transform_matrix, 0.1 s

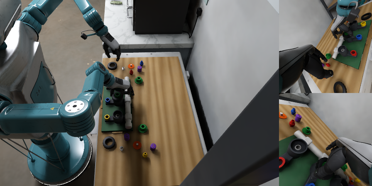R 504 16 77, 1 -1 -100, 100 6 1, 65, tips 21 -8 124, 15 99 125, 6 43 74. L 457 207 152, 1 0 -100, -87 49 -1, 22, tips 15 -21 124, 15 -72 126, 7 -44 74. Base. Camera 526 -589 900, 6 60 -80, 100 -6 3
right matrix: -0.063 0.998 0.007 0.504 0.998 0.063 -0.006 0.016 -0.006 0.007 -1.000 0.077; gripper: 0.065; thumb: 0.021 -0.008 0.124; index: 0.015 0.099 0.125; middle: 0.006 0.043 0.074
left matrix: -0.494 -0.869 0.005 0.457 -0.869 0.494 -0.004 0.207 0.001 -0.007 -1.000 0.152; gripper: 0.022; thumb: 0.015 -0.021 0.124; index: 0.015 -0.072 0.126; middle: 0.007 -0.044 0.074
base: 0.000 0.000 0.000

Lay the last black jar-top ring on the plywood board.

right matrix: -0.065 0.998 0.005 0.508 0.998 0.065 -0.007 -0.011 -0.007 0.004 -1.000 0.077; thumb: 0.014 -0.009 0.124; index: 0.014 0.100 0.125
left matrix: -0.494 -0.869 0.005 0.457 -0.870 0.494 -0.003 0.207 0.000 -0.006 -1.000 0.152; thumb: 0.015 -0.022 0.124; middle: 0.007 -0.043 0.073
